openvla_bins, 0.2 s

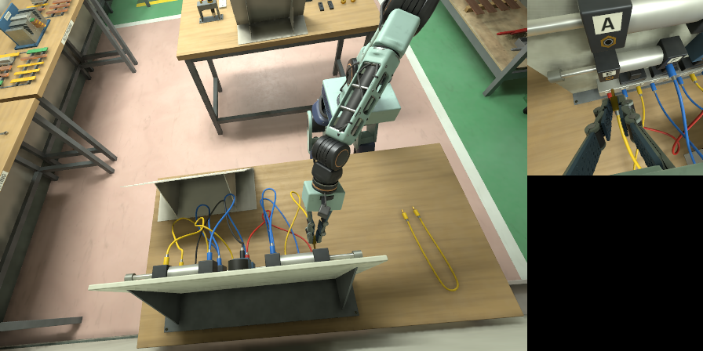R 152 179 743, -2 83 55, -100 3 -9, 13. Base. Camera 967, -11 -45 -89

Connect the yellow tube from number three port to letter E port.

127 133 126 126 128 125 0 128 128 128
